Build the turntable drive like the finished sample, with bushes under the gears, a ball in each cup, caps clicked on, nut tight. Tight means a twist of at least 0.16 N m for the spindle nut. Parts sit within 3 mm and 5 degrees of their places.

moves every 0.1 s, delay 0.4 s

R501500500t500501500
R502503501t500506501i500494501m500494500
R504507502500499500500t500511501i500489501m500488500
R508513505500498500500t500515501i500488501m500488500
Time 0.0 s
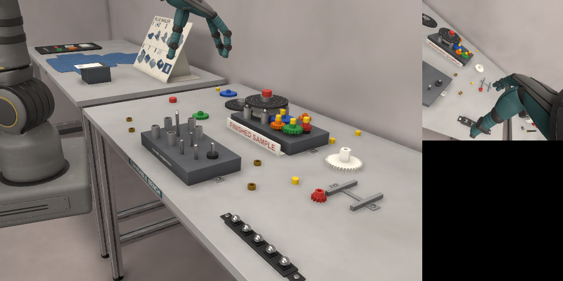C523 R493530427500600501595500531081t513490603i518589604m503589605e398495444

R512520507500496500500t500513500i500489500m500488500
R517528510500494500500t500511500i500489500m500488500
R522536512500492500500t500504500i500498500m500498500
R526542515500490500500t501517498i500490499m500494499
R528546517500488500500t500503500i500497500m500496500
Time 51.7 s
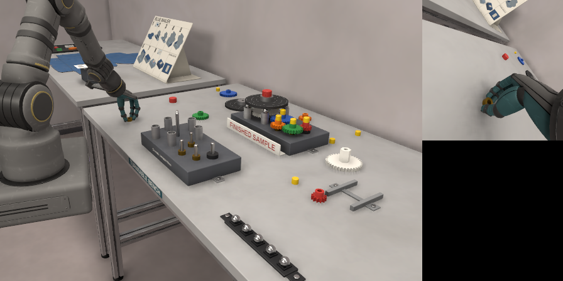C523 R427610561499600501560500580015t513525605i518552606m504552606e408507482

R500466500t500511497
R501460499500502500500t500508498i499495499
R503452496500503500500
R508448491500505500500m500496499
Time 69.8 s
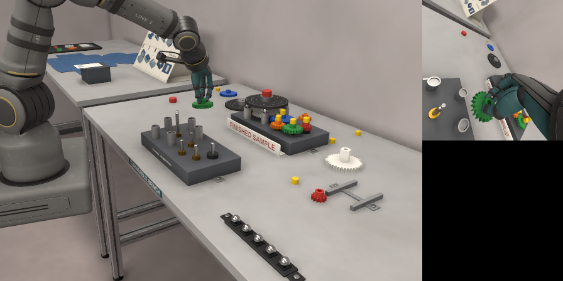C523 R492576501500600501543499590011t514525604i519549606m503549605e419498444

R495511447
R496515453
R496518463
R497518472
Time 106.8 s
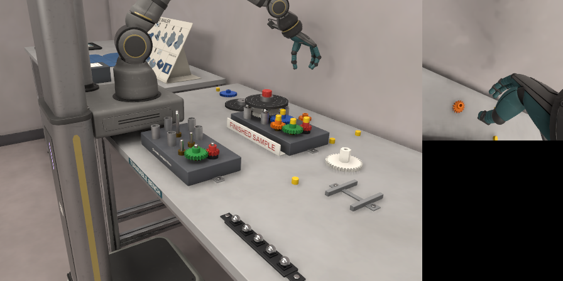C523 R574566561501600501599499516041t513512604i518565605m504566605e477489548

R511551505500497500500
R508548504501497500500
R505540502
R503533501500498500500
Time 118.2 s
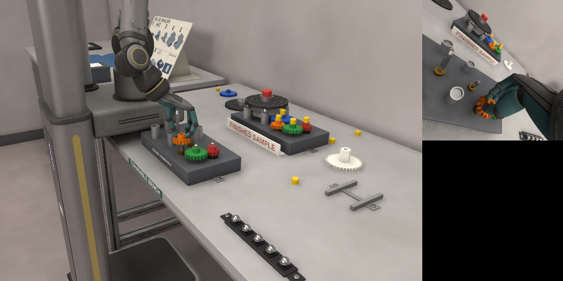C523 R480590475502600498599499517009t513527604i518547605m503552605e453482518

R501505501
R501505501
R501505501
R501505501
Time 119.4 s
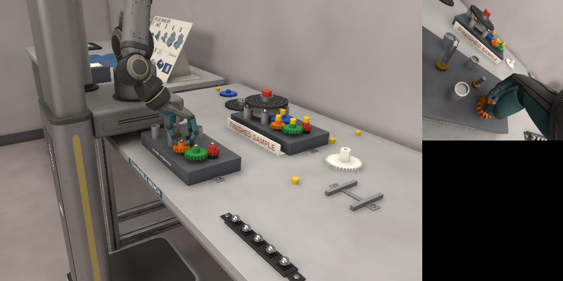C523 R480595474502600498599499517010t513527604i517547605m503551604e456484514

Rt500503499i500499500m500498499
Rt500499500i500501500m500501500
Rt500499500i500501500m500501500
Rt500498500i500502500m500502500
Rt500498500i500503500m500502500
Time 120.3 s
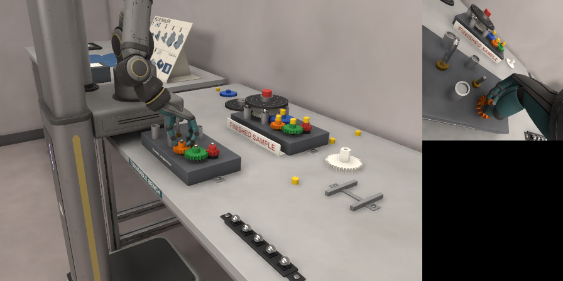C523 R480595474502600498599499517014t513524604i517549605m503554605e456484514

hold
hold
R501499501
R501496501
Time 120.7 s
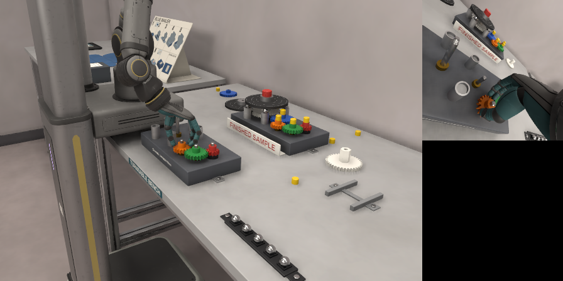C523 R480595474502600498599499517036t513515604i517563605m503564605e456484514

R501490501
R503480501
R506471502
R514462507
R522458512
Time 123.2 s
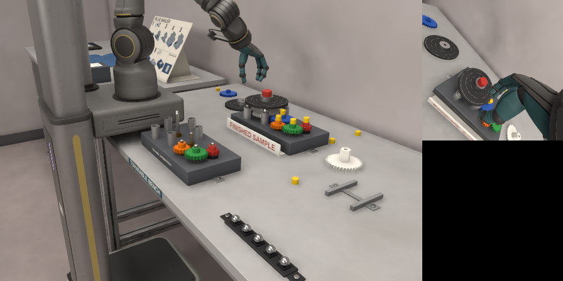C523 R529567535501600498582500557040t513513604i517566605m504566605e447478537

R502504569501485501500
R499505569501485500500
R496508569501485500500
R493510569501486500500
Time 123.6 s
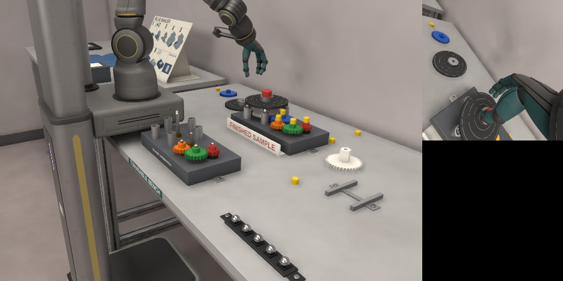C523 R532568557501600499572500569040t513513604i517566605m504566605e450478539

R490511568501486500500
R487512567501486501500
R485514565500487500500
R484515563500487500500
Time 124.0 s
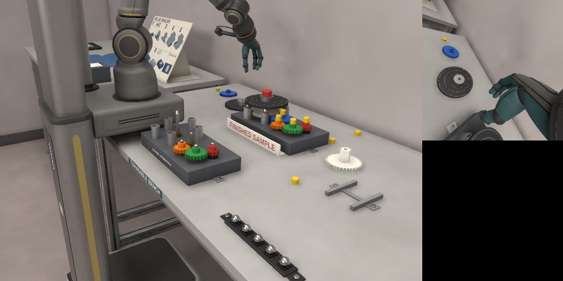C523 R532570579501600499560500580040t513513604i517566605m504566605e456479541

R483517563501488500500
R483517563501489500500
R482520563501490500500
R482523562501491500500
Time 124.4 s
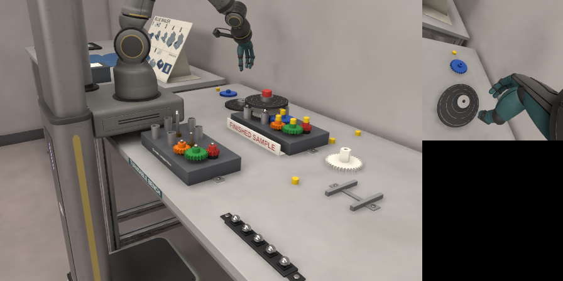C523 R527574600500600500547500588040t513513604i517566605m504566605e463481546

R484531558501492500500
R486538552501494500500
R489544541501496500500
R491546530
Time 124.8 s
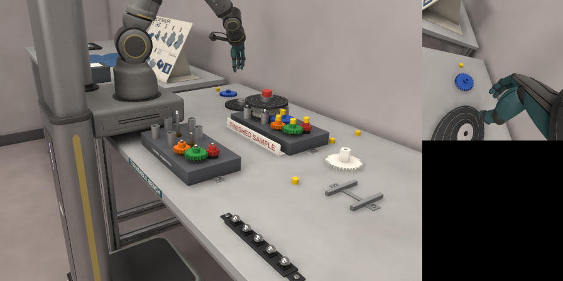C523 R522580619500600500536500593040t513513604i517566605m504566605e470486553

R494542518
R498536510
R500527504500500500500
R501519501
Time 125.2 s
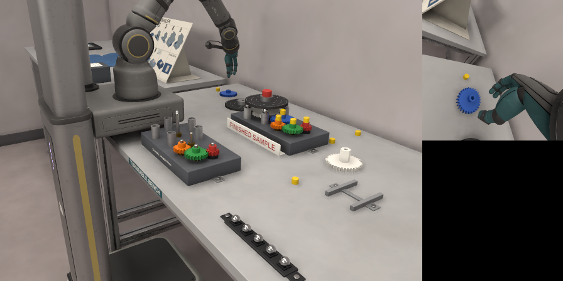C523 R517592635499600500530500596040t513513604i517566605m504566605e478494562

R500511500
R501505500
hold
hold
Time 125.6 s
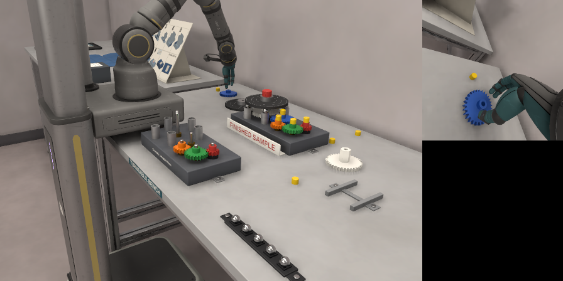C523 R516603639499600500529500596040t513513604i517566605m504566605e484501565

hold
hold
hold
R500499499
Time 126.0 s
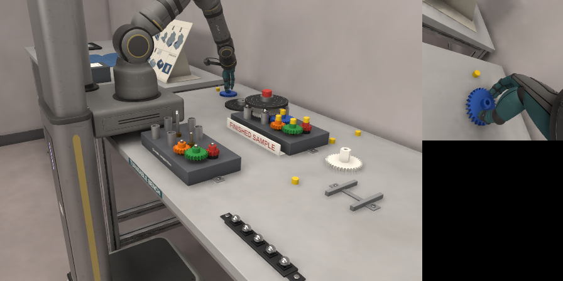C523 R516605639499600500529500596040t513513604i517566605m504566605e485502565

hold
hold
R500499499
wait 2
R500501500
R501502500
R501504501
R502504501
R502504500
R501503500501500500500
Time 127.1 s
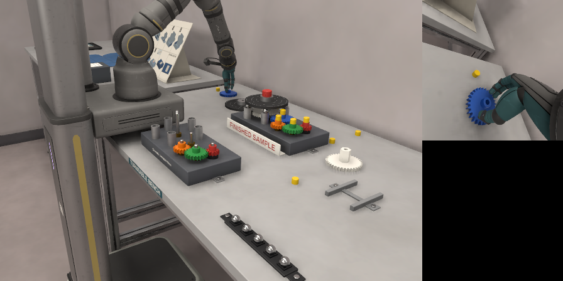C523 R516606639499600500529500596040t513513604i517566605m504566605e485502565

hold
hold
hold
hold
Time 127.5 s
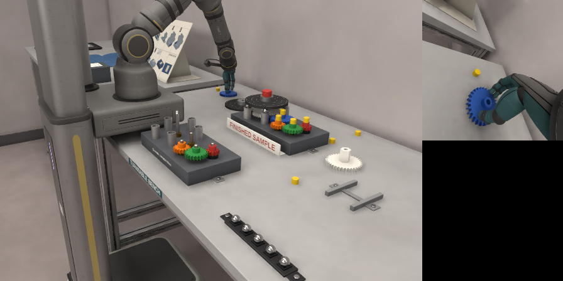C523 R516607640499600500529500596040t513513604i517566605m504566605e486503565

Rt500503500i500498500m500498500
Rt500506500i500496500m500496500
Rm500496500
Rt500504500i500496500m500496500
Rt500504500i500496500m500496500
Rm500496500
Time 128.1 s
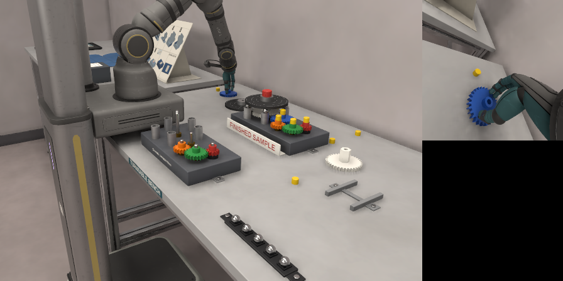C523 R516607640499600501529499596036t513516604i517564605m504564605e487504565

Rt499503500i500497500m500496500
Rt499503500i500497500m500496500
Rt500503500i500497500m500496500
Rt500504500i500497500m500496500
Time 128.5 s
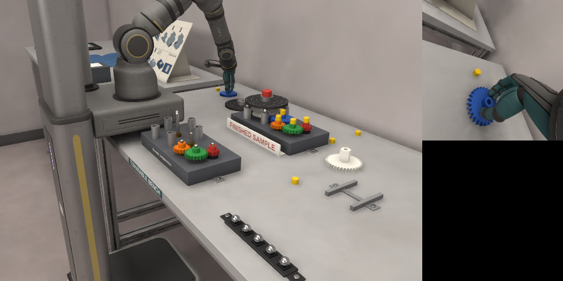C523 R516607640499600501529499596026t513520604i517559605m504559605e487504565

Rt500504500i500497500m500496500
Rt500504500i500497500m500496500
Rt500499500i500497500m500496500
Ri500502500m500496500
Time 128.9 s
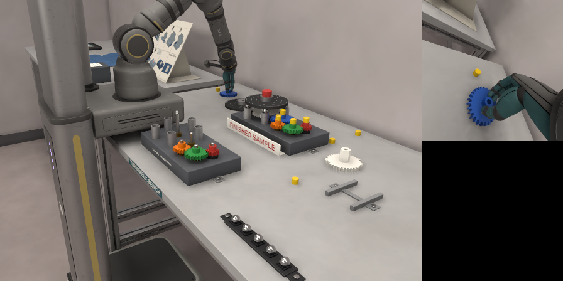C523 R516607640499600501529499596019t513524604i517556605m504554605e487504565

Rt500505499i500499500m500500499
Rt501512497i500495499m500500499
Rm500500499
Rt501508498i500496499m500498499
Ri500495498m500497499
hold
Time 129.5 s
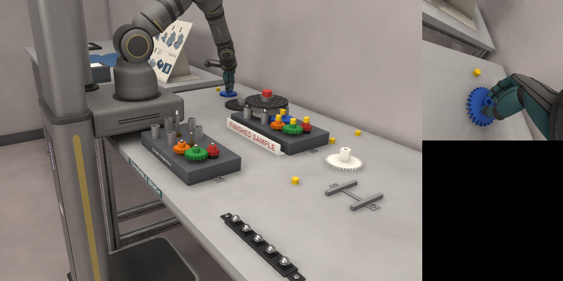C523 R516607640499600501529499596015t513525604i517555605m504551605e487504565

Rt500508498m500496499
Ri500495499
hold
R501497499
R501493499
R500485499
R500478500t501509497i499494498
R499468500t501510497
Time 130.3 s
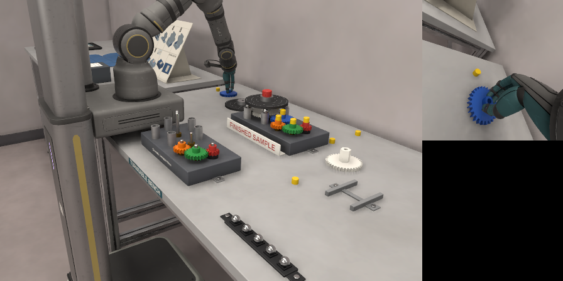C523 R516607640499600501529499596013t513527604i518554605m503551605e487504565

R500459499i499493498
R501449493500501500500
R503443484500502500500
R507443471500504500500
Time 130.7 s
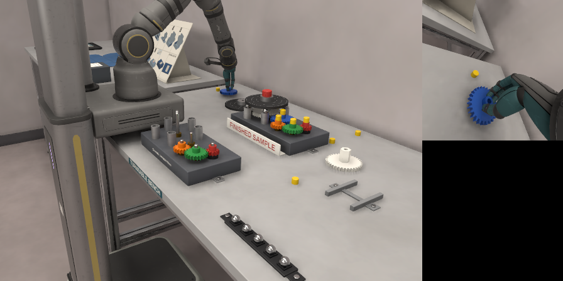C523 R516603640499600501529499596013t513527604i518554605m503551605e483500564

R512450458499506500500t501511497m500495498
R516461447499507501500t501513496i500492498
R518472441499507501500
R520481436500508501500
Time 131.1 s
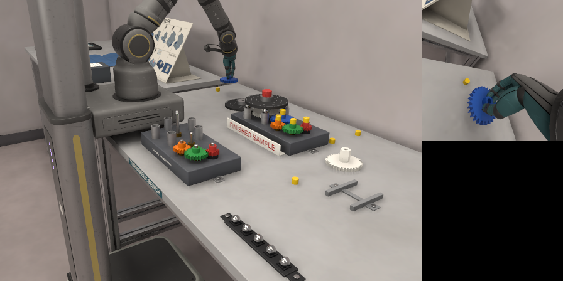C523 R517587637500600501530499595013t513527604i517554605m503551605e473490561

R520486433500508500500
R520489432500509500500
R520489432499510500500
R519490433499510500500
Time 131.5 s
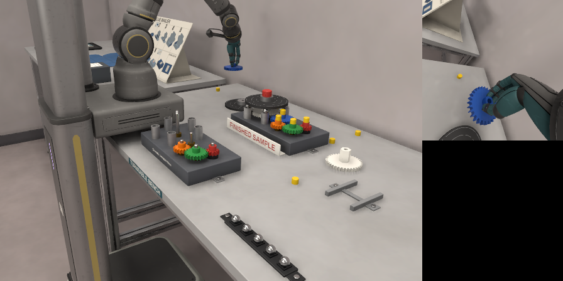C523 R521575622500600501537499593012t513528604i518554605m503551605e466483551

R518490433499510500500
R515491432500510500500
R512491432500511501500
R508493431500511501500
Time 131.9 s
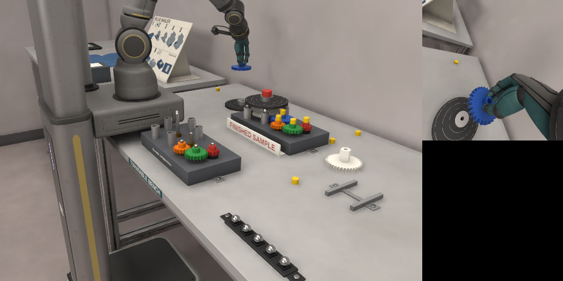C523 R528571600500600501546499589012t513528604i518554605m503551605e460480544

R505495432500512501500
R501497432499511500500
R496496432499511500500
R491497432499511500500
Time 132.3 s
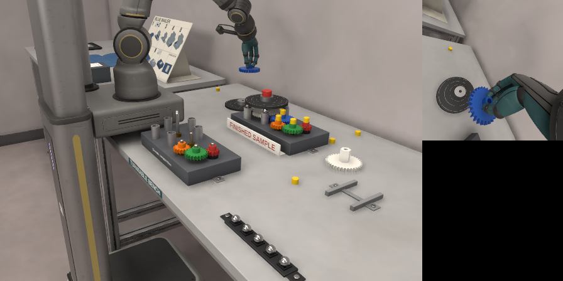C523 R532568579500600501556499583012t513528604i518553605m503551605e456479540

R487498433500511500500
R484500433500511500500
R483500434500511500500
R481500434499511501500
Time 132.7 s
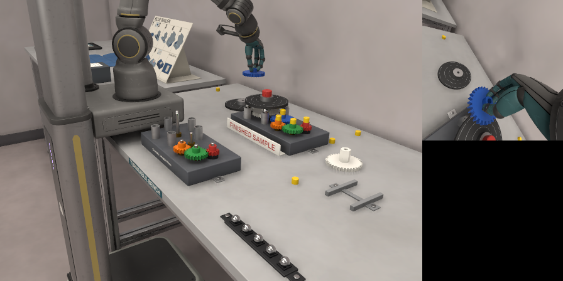C523 R533567558500600501566499575012t513528604i518553605m503551605e451478538

R481501435499510501500
R478503435499510501500
R476505436500509501500
R470506439500509500500
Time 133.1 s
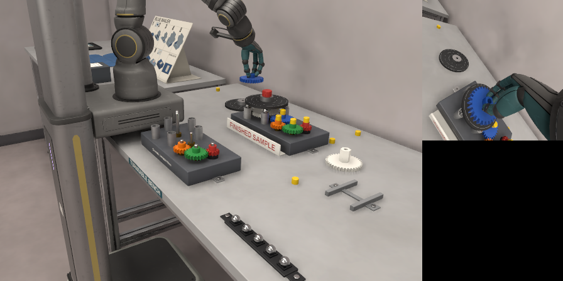C523 R528567536501600501574499567012t513528604i518553605m503551605e447478536

R465508443500508500500
R458509449499508500500t500512496i499491497m501495498
R453511455499507501500
R449514460499506501500
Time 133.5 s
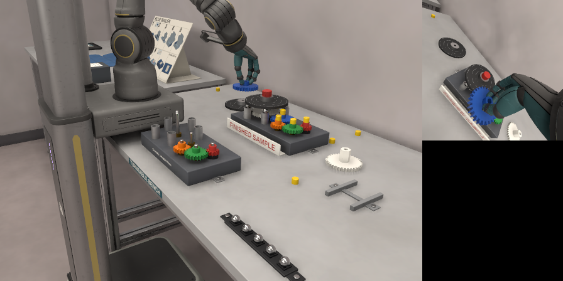C523 R521567516500600501581499558012t513528604i518553605m503551605e448478534

R448518463
R450523468500503501500
R455526472
R464527478
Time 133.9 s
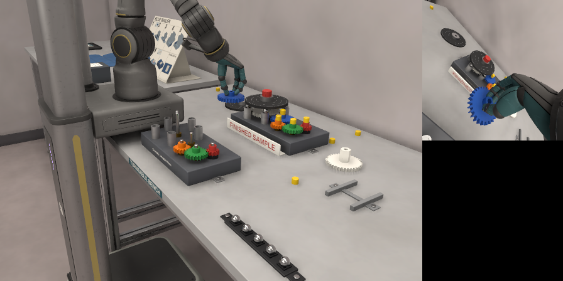C523 R508570499500600501586499551012t513528604i518553605m504551605e446478532

R473526483
R482522489
R489517494
R494511497
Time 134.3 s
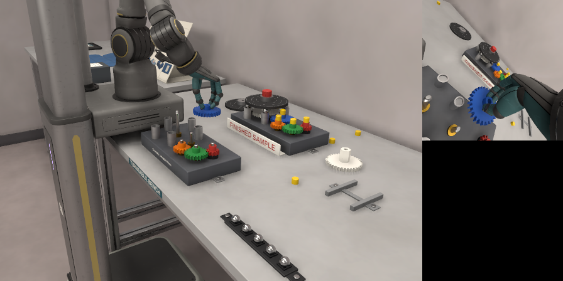C523 R492578489500600501587499549012t512528604i518553605m504551605e450479527

hold
hold
R501500500
hold
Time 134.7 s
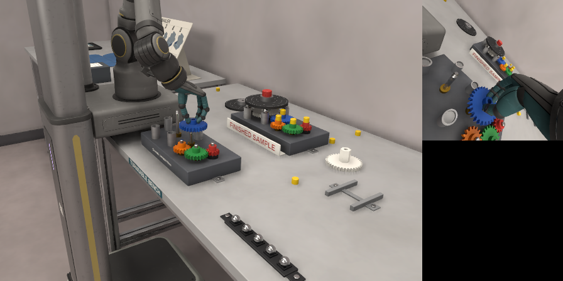C523 R486585485500600501587499549012t512528604i518553605m504551605e454481522

hold
hold
hold
R501499501
hold
hold
R501500501
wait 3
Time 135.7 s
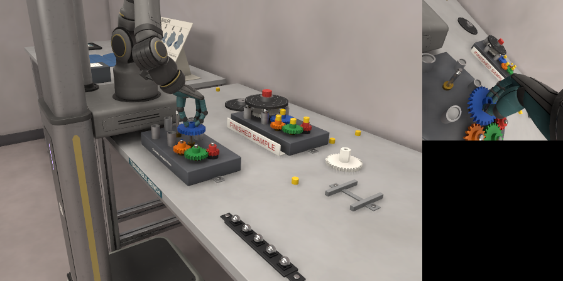C523 R486586485500600501587500548012t512528604i518553605m504551605e454481522

R501501501500499499500
R500502502500499498500
R500503502
R500503503500500498500
R501503502
R501504502
R501504501
